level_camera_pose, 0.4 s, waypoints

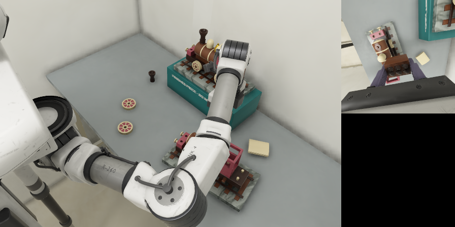R 154 602 532, 1 100 0, 69 -1 72, 54. Base. Camera 813, 0 74 67, 100 0 0
R539651383501600500569499572054 B500500500

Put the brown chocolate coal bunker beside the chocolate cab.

R553655357501600500560500580044
